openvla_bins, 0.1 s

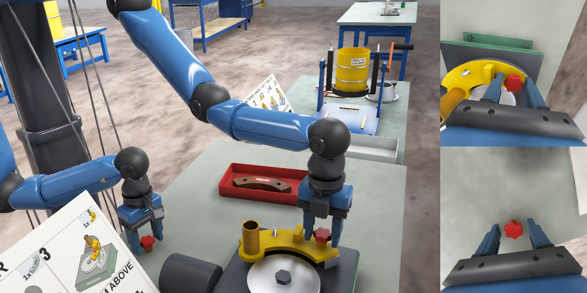R -180 235 948, 6 89 46, -66 38 -65, 58. L 210 183 789, 7 89 45, 88 16 -45, 44. Base. Camera 657, -7 -89 -46

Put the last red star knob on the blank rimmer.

128 128 128 128 128 128 59 128 128 128 125 89 108 119 128 128 128
